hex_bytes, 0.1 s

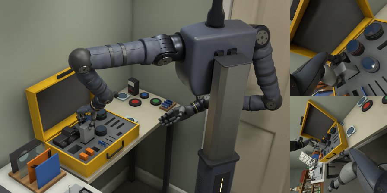R 150 1129 1603, -61 9 -78, -67 46 58, 96, tips 15 -12 123, 21 106 124, 4 106 125, -13 107 122, -28 104 102. L -249 1128 1537, -11 98 -17, 82 0 -58, 26, tips 15 -26 124, 24 -67 125, 7 -67 125, -10 -43 56, -22 -42 51. Base. Camera 1290, 1 53 85, 100 -3 0

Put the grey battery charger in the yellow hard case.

800800800800800800000800800800800800800800800800800800800800800800808800820800800800E16800800800800800800800800800800800800800800800800800800
